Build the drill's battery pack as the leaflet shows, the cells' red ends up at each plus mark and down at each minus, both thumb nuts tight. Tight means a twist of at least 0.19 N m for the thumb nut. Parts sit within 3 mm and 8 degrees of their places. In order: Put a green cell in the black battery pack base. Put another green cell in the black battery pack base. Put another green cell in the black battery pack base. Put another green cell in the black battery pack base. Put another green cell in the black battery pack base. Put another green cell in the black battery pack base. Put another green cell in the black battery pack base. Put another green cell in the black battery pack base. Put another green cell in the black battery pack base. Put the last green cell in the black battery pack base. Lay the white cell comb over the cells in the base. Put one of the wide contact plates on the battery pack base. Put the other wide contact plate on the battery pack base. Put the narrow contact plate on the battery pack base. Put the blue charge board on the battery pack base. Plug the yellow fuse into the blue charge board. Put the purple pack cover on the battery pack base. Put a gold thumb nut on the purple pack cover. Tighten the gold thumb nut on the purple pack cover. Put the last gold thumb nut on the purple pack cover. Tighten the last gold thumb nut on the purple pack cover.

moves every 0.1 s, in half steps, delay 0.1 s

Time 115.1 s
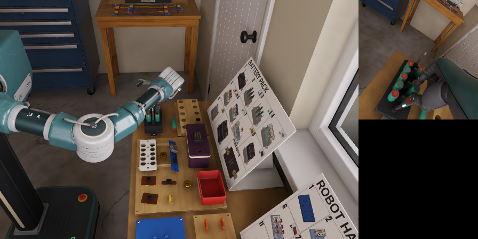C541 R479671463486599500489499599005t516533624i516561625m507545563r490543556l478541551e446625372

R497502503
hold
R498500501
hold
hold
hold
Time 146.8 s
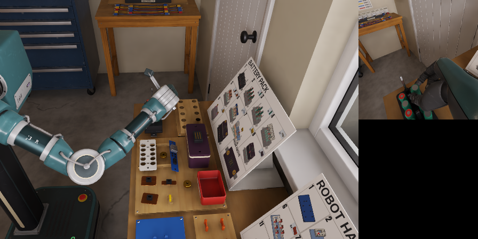C541 R478667473448571548565497576005t515533624i515562625m506544568r490541561l478540555e435653370

R498506501
R498504501
R498504501
R498504501
R498504501
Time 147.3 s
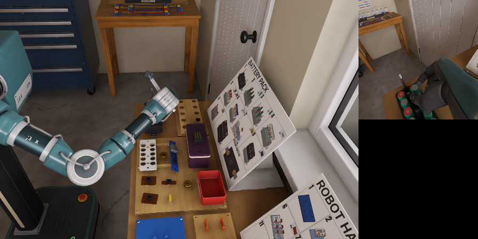C541 R478669472448571548565497576005t515533624i515562625m506544568r490541561l478540555e435653370

R498504501
R496504501
R497506503
R499508503
R499508503
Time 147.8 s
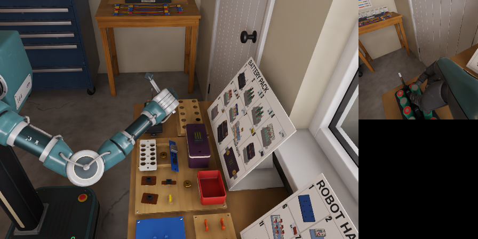C541 R478670472448571548565497576005t515533624i515562625m506544568r490541561l478540555e435654370

R498508501
R498506501
hold
hold
Rt500503499i500497499
Rt500501500i500499500
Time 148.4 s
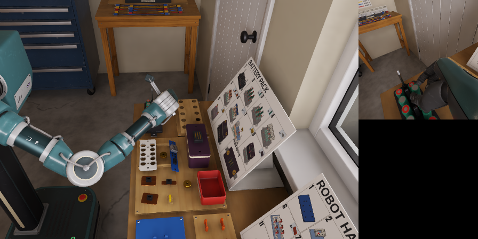C541 R478672472448571548565497576005t515533624i515562625m506544568r490541561l478540555e434654370

Rt500499500i500501500
Rt500499500
Rt500498500i500502500
Rt500497500i500503500
Rt501495500i500504500m500500501r500500501l500500501
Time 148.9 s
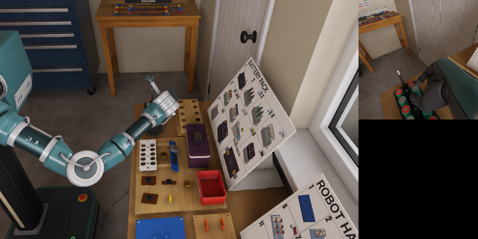C541 R478672472448571548565497576008t515531624i515564625m506544568r490541561l478540555e434654370

Ri500502500m500499503r500500502l500500502
Rt500497500m500499504
Rm500499504r500500502l500500502
R496500501m500500502r500500502l500500502
Ri499500500m500500502
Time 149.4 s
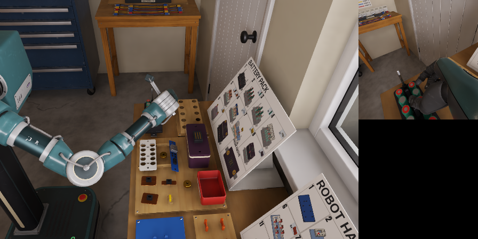C541 R478672472448571548565497576014t515526624i515567625m506543573r490541564l478540557e434654370

Rr500500502
Rr500499502l501499502
hold
R499496503m500501501
R501486502
R501472502
R502456499
